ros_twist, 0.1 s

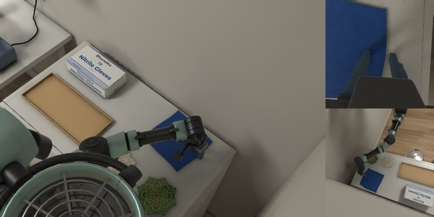R 665 -195 24, 24 -3 -97, -13 -99 0, 35. Camera 49 -432 1233, 47 31 -83, 64 -77 8

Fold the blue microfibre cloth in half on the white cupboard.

twist: {linear: {x: -0.014, y: -0.008, z: -0.008}, angular: {x: 0.00, y: 0.00, z: 0.04}}
gripper: {position: 0.035}
